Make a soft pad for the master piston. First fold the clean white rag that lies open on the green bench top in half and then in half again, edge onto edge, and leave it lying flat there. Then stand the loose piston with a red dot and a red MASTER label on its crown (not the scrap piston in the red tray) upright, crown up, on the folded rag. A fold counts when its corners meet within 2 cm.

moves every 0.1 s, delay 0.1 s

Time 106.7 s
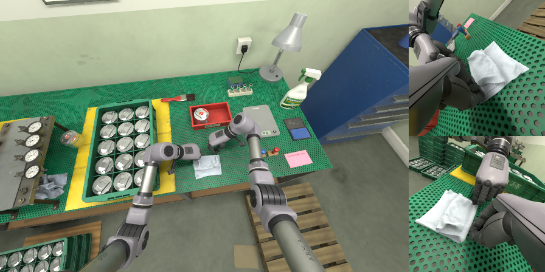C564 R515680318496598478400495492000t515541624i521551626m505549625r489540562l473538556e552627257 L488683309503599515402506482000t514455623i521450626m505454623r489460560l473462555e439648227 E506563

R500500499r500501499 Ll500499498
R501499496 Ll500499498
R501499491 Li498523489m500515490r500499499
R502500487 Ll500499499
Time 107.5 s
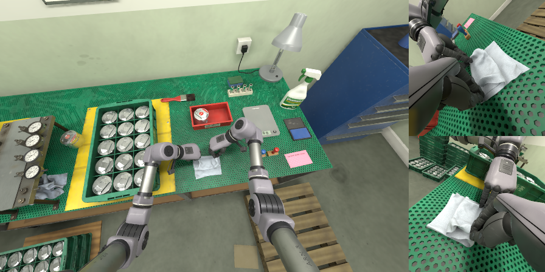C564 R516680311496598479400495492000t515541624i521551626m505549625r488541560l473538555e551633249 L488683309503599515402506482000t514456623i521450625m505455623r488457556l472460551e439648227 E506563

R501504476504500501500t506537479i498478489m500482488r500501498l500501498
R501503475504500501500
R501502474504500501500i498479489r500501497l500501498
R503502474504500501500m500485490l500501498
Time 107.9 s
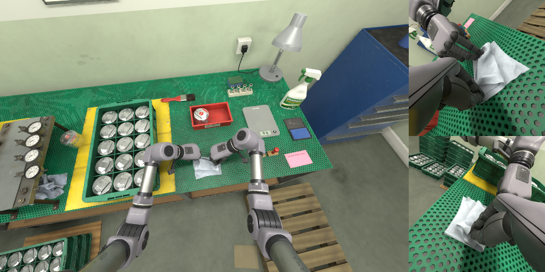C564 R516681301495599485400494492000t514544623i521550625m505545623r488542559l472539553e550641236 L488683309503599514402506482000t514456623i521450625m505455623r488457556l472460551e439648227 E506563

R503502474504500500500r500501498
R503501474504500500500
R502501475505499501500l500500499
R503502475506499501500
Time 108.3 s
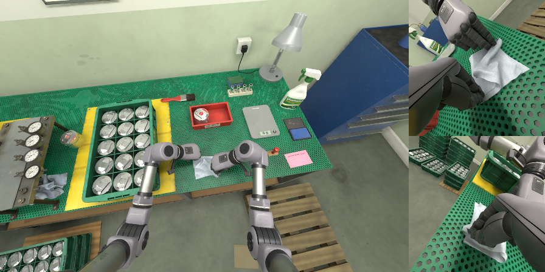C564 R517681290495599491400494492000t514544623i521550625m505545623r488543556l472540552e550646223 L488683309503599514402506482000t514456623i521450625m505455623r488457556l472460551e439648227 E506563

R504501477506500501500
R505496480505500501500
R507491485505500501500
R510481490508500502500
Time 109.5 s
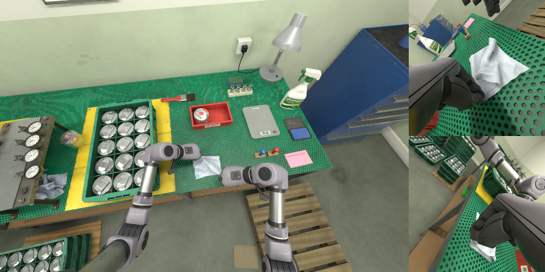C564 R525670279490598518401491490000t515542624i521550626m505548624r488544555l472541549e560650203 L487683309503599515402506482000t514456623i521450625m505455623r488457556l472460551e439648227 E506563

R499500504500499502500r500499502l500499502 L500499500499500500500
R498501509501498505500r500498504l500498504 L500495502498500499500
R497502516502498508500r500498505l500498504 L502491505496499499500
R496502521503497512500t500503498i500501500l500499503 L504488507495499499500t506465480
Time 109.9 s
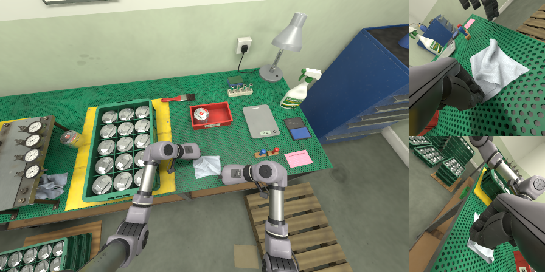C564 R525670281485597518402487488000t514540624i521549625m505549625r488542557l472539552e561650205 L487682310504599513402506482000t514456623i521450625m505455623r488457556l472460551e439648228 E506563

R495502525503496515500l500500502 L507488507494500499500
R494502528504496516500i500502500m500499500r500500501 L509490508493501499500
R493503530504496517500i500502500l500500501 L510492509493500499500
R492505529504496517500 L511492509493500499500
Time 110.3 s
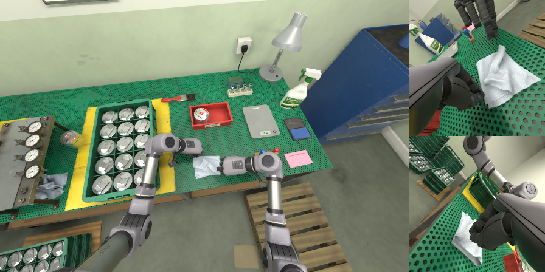C564 R521670292464591521407467482000t514540623i521549625m505549625r488542560l473539554e562648213 L491678312505600503402505481000t514456623i521450625m505455623r488457556l472460551e441646235 E506563

R491514526503497513500m500499499 L512493507493500499500t502496499i500503499m500498501r500501502l500500501
R489527523502498507500 L513495506493500499500r500502504l500501503
R490530516 L514498505493500499500t501496499
R495521506 L514499504493500499500t501493497i500505498m500500499r500500499l500500499
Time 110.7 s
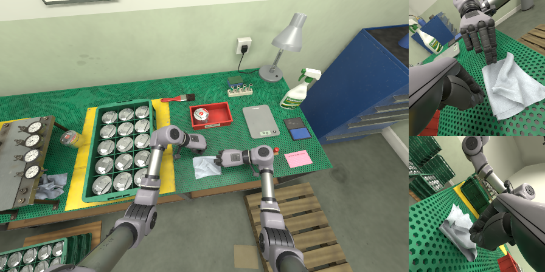C564 R517678303448583522415453476000t514540623i521549625m505549625r488542560l473539555e560646223 L496675315506600493402505480000t515457624i521448626m505452625r488458558l472461553e445644242 E506563

R500512501 L512503502494500498500t500494497i500504498m500500499
R501507499t502511496i500495498m500493498r500499501 L508509500t500497498i500503499m500499500
R500504500t504525489i499487494m500486493 L503513498500500498500t500499499i500502499r500500501l500500501
Rt506537480i498481490m500481489r500500499l500500499 L500514497m500499501
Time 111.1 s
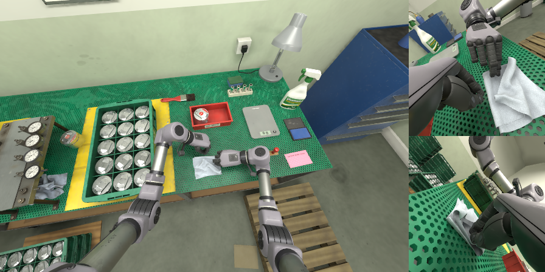C564 R516683304449583522415454476000t514540623i520548625m505547625r488541560l473539555e559645225 L500677316508599487402505480000t515457623i521447626m505451624r488458557l472460551e449642246 E506563

Rr500501497l500501498 L498511494r500501503l500501502
L498506491l500501502
Ri498481490r500501497l500501498 L497503487m500499500
Rt507534481 L497502483t500498499i500506498m500502500r500500501
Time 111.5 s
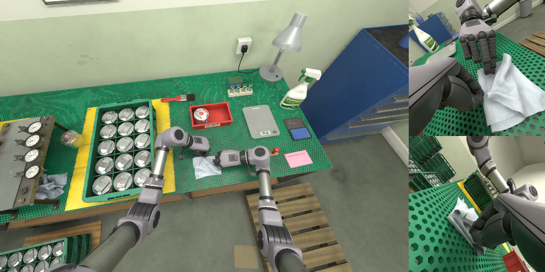C564 R516683304449583522415454477000t513544623i521549625m505546625r488542558l472540553e559645225 L500681313509599487402507480000t515457623i521447626m505451625r488459559l473461554e448643243 E506563

Ri498479490l500500498 L497501480t502483493i499513495m500509496
Rt507534481r500501499 L497501479501500500500t504470485i498520491m500515492
L496502478502500501500t505464480i498523489m500517489r500499498l500499498
L495502476503500501500m500515490
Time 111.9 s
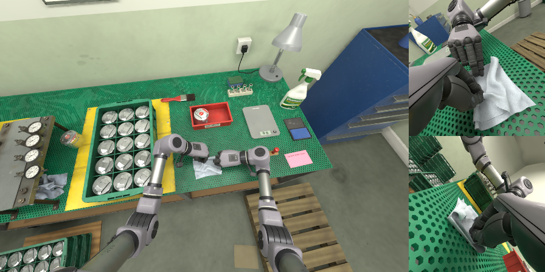C564 R516683304449583522415454477000t514544623i521549625m505546625r488543556l472540551e559645225 L498681304509599489402507480000t515455623i521449626m505454624r488459560l473461554e447646235 E506563

L495501475503500500500i498524489r500499497
L495501474503500500500r500499498l500499498
L496501475504500501500r500499498
L496501475504500501500m500515490
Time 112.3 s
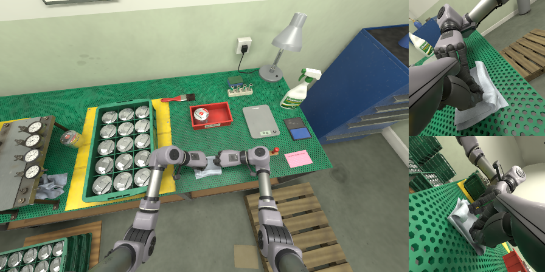C564 R516683304449583522415454477000t514544623i521549625m505546625r488543556l472540551e559645225 L496682294508599494402507480000t514454623i521449626m505454624r488457557l472460552e446649223 E506563

L496501475504500501500
L495501476504500501500
L495501475505500501500
L496501476505500500500
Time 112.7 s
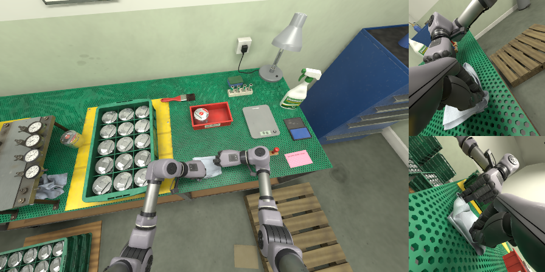C564 R516683304449583522415454477000t514544623i521549625m505546625r488543556l472540551e559645225 L494682284507600501402507480000t514454623i521449626m505455624r488457556l472460551e445650210 E506563

L496498479504500500500
L495493482504500501500
R500500500 L492485488506500501500
L488477493508501501500
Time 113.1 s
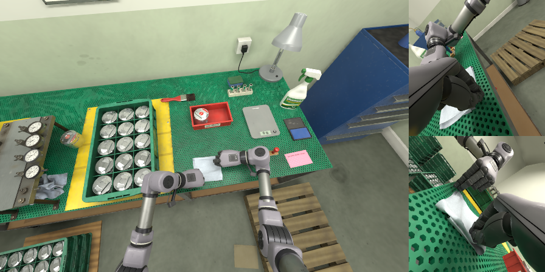C564 R516683304449583522415454477000t514544623i521549625m505546625r488543556l472540551e559645225 L492680276506600508402507481000t514454623i521449626m505455624r488457556l472460551e443649198 E506563

L485474497508501501500
L486478500506500501500
L491486501503500501500t502495499i500506498m500499500
L496495501i500505498r500501502l500501502
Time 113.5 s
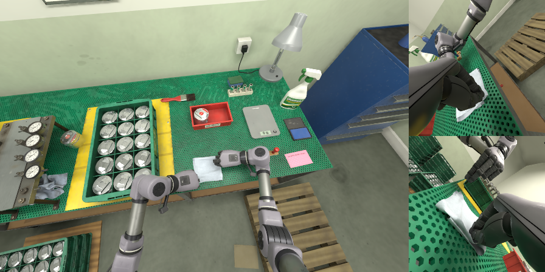C564 R516683304449583522415454477000t514544623i521549625m505546625r488543556l472540551e559645225 L487671275505598518402508482000t514454623i521449626m505455624r488457556l472460551e437649195 E506563

L499499501500500500500m500499499r500502504l500501503
Lt501494498i500505498m500500499r500501500l500501500
L500500500t500495498i500504499m500499500r500499498l500499498
Lt500496498i500503499r500499497
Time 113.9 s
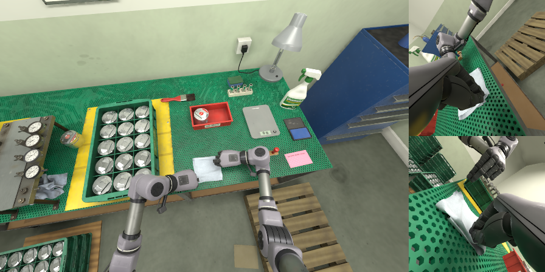C564 R516683304449583522415454477000t514544623i521549625m505546625r488543556l472540551e559645225 L486670275504598518402508482000t515456624i521449626m505453624r488458558l472461552e435649195 E506563

Lt500500499i500501499m500498501r500499500l500499500
Li500501499m500498501r500501503l500501503
Lr500502505l500502504
Lt500498499
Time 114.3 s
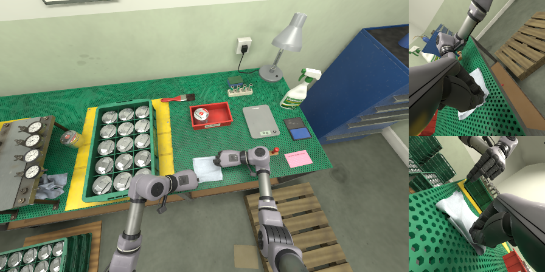C564 R516683304449583522415454477000t513544623i521549625m505546625r488543556l472540551e559645225 L486670275504598518402508482000t515458623i521449626m505452624r488458558l472460553e435649195 E506563

L501500504499500500500r500501502
L502502512497500500500
L503503523495500500500t499498499
L505504532493500500500t499499499i500499500
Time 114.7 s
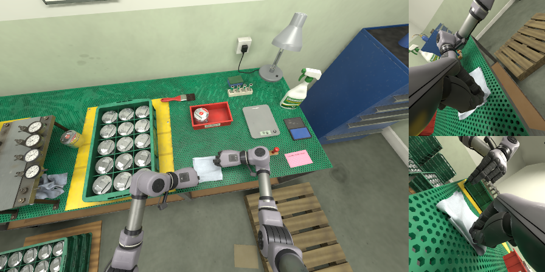C564 R516683303449583522414454477000t513544623i521549625m505546625r488543556l472540551e559645225 L487671278504599515402507482000t515458623i521449626m505452624r489459561l473462555e435649198 E506563

L506506538491500499500
L506508540490500499500
L505514539492499500500
L504522535
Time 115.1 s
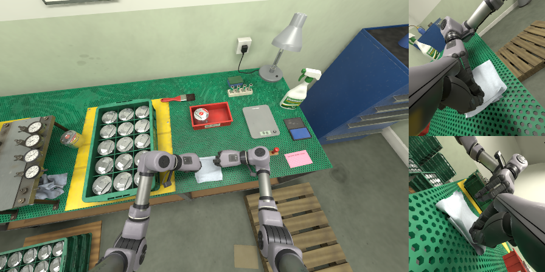C564 R516683304449583522414454477000t513544623i521549625m505546625r488543556l472540551e559645225 L489674294505600502402506481000t514459623i521450625m505451625r489459561l473462555e439650217 E506563

L502524524500500500500i500498500m500499500
L500519510
L499512502
R500501500 L500508499
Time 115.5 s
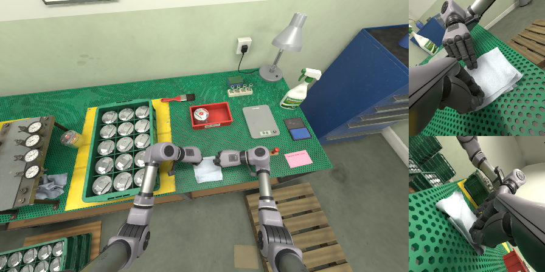C564 R516683304449583522414454477000t513544623i521549625m505546625r488543556l472540551e559645225 L490682302505600500402505481000t514459623i521450625m505450625r489459561l473462555e440649226 E506563

Lt502485493i499508496m500509496
L500501500t504471485i499516492m500515492r500500499l500500499
L500501500t506464480i498520490m500518489r500499498l500499498
Lr500499497
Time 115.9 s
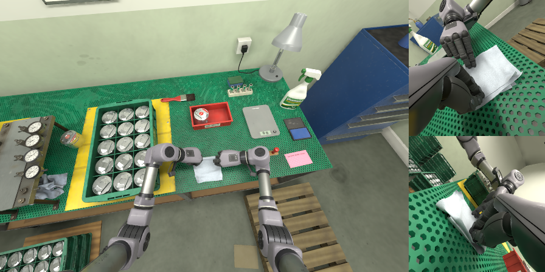C564 R516683304449583522415454477000t513544623i521549625m505546625r488543556l472540551e559645225 L490683302505600501402505481000t513456622i521452625m505452624r489459560l473462554e440649226 E506563

Lm500517489l500499498
Lt507468482r500499497l500499498
R499501501 L499501501m500518489
R499501503 L499501502i498521489
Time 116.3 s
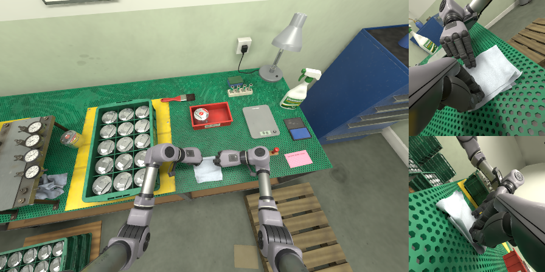C564 R516683304449583522415454477000t513544623i521549625m505546625r488543556l472540551e559645225 L490683302505600501402505481000t513454622i521451625m505452625r488458557l472460552e440649226 E506563

R499500505 L499501505
R499499507 L498501507t507467481i498522489
R498499509 L497501508
R497500510 L497501509
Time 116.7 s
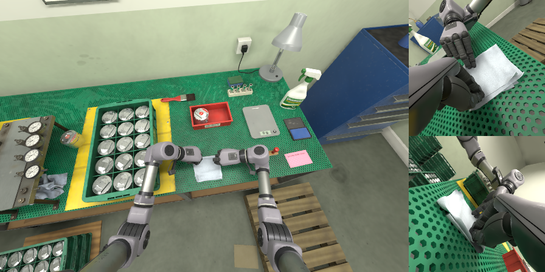C564 R516683306449583522415454477000t513544623i521549625m505546625r488543556l472540551e559645227 L489683304505600501402505481000t513454622i521450625m505452625r488457556l472460551e440648227 E506563

R498500510 L498501509
R498500509 L498501508
R499499507 L498501507
R499500505 L498501505
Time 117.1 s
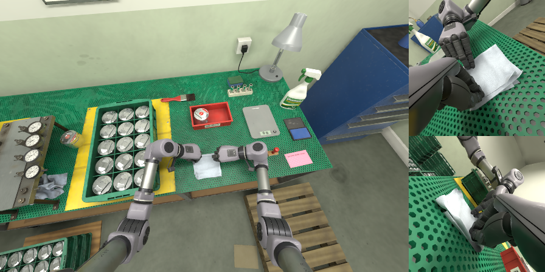C564 R515683310449583522415454477000t514544623i521549625m505546625r488543556l472540551e558643231 L489683307505600501402505481000t513454622i521450625m505452625r488457556l472460551e440648230 E506563

L499501503
hold
hold
hold
hold
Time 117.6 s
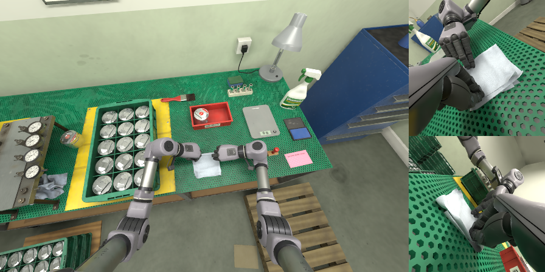C564 R515683311449583522415454477000t514544623i521549625m505546625r488543556l472540551e558642233 L488683308505600501402505481000t513453622i521450625m505452625r488457556l472460551e439647232 E506563

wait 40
R500499500 L500500500500500502500
L500500500499500503500
R500499502 L500500502
R499500503 L499500504
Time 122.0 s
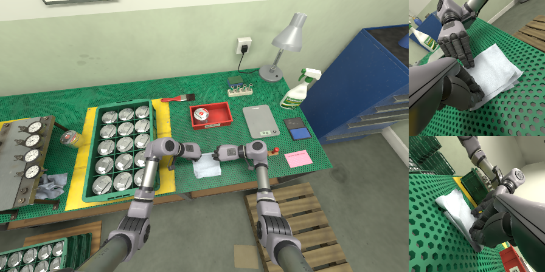C564 R515683311449583522414454477000t514544623i521549625m505546625r488543556l472540551e558642233 L488683308503600500402503481000t513453622i521450626m505452625r488457556l472460551e440647232 E506563

R498500505 L498500505
R498500506 L498500506
R499499507 L499500507
R499500506 L499500507
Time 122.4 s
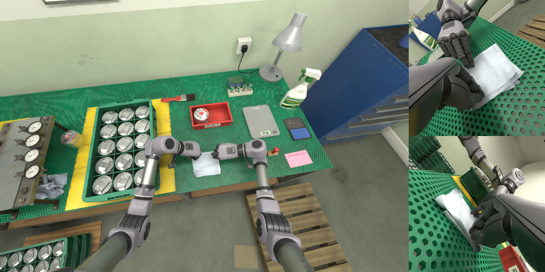C564 R514683313449583522415454477000t514544623i521549625m505546625r488543556l472540551e558642235 L488683310503600500402503481000t513453622i521450626m505452625r488457556l472460551e440647234 E506563

R499500505 L499501505
R499500503 L499500503
hold
hold
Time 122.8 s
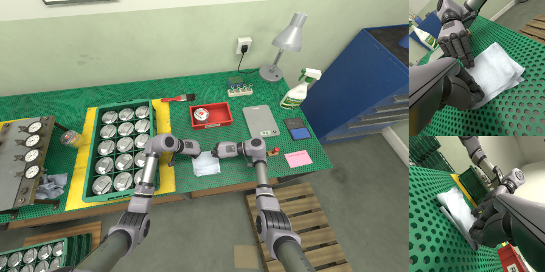C564 R514683315449583522415454477000t514544623i521549625m505546625r488543556l472540551e558640237 L487683312503600500402503481000t513453622i521450626m505452625r488457556l472460551e440646236 E506563

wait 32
L500497500500500501500
L499494499500500502500
L497494495
L495496491
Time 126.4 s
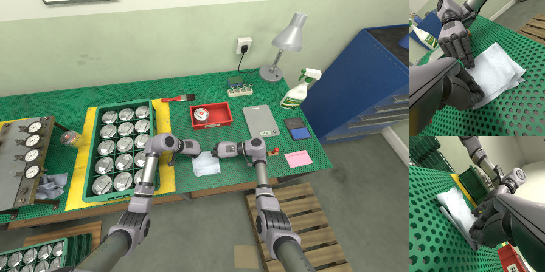C564 R514683315449583522415454477000t514544623i521549625m505546625r488543556l472540551e558640237 L487682312501600500402501481000t513453622i521450626m505452625r488457556l472460551e440646236 E506563

L493500488
L493503489
L495505493
L497506498t502494498i500504498m500503498r500499499l500500499
